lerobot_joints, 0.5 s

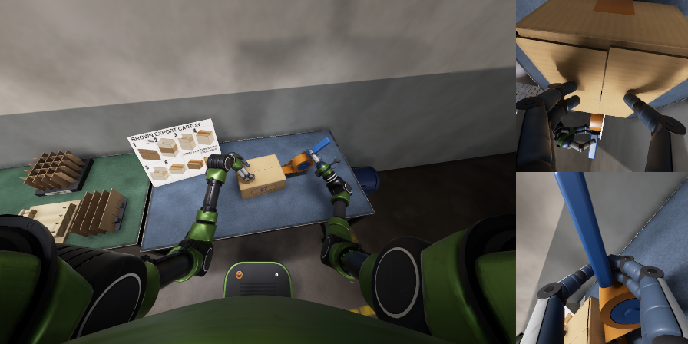R joints 24 11 63 121 -78 24, 676 -287 180, 95 31 -10, 11 -60 -79, 16, tips 0 -16 145, 12 15 147, -12 19 147. L joints -8 9 96 12 -58 -144, 598 45 134, 8 -58 -81, 96 26 -8, 64, tips 0 40 145, 12 -42 146, -12 -39 146. Torso joints 696. Base. Head 0 57. Camera 103 -3 889, 54 0 -84, 0 -100 0
{"right_j1.pos": 24.3, "right_j2.pos": 11.1, "right_j3.pos": 63.2, "right_j4.pos": 121.0, "right_j5.pos": -77.9, "right_j6.pos": 23.7, "right_grip.pos": 13, "right_thumb_x.pos": 0.0, "right_thumb_y.pos": -16.4, "right_thumb_z.pos": 144.7, "right_index_x.pos": 11.5, "right_index_y.pos": 15.1, "right_index_z.pos": 146.6, "right_middle_x.pos": -11.5, "right_middle_y.pos": 18.8, "right_middle_z.pos": 146.5, "left_j1.pos": -8.5, "left_j2.pos": 8.5, "left_j3.pos": 96.0, "left_j4.pos": 11.8, "left_j5.pos": -58.3, "left_j6.pos": -144.1, "left_grip.pos": 51, "left_thumb_x.pos": 0.0, "left_thumb_y.pos": 40.5, "left_thumb_z.pos": 145.0, "left_index_x.pos": 11.5, "left_index_y.pos": -42.3, "left_index_z.pos": 146.4, "left_middle_x.pos": -11.5, "left_middle_y.pos": -38.8, "left_middle_z.pos": 146.5, "t1.pos": 696.5, "forward.pos": 0.0, "left.pos": 0.0, "turn_left.pos": 0.0, "pan.pos": 0.0, "tilt.pos": 57.1}

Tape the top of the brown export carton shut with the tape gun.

{"right_j1.pos": 23.3, "right_j2.pos": 10.9, "right_j3.pos": 61.7, "right_j4.pos": 129.2, "right_j5.pos": -76.0, "right_j6.pos": 30.5, "right_grip.pos": 2, "right_thumb_x.pos": 0.0, "right_thumb_y.pos": 3.3, "right_thumb_z.pos": 136.2, "right_index_x.pos": 11.5, "right_index_y.pos": 0.4, "right_index_z.pos": 140.7, "right_middle_x.pos": -11.5, "right_middle_y.pos": -6.4, "right_middle_z.pos": 134.9, "left_j1.pos": -8.5, "left_j2.pos": 8.4, "left_j3.pos": 95.3, "left_j4.pos": 11.6, "left_j5.pos": -58.2, "left_j6.pos": -144.2, "left_grip.pos": 41, "left_thumb_x.pos": 0.0, "left_thumb_y.pos": 34.7, "left_thumb_z.pos": 144.3, "left_index_x.pos": 11.5, "left_index_y.pos": -35.6, "left_index_z.pos": 146.0, "left_middle_x.pos": -11.5, "left_middle_y.pos": -34.8, "left_middle_z.pos": 145.7, "t1.pos": 696.0, "forward.pos": -0.1, "left.pos": -0.1, "turn_left.pos": 0.0, "pan.pos": 0.2, "tilt.pos": 57.1}
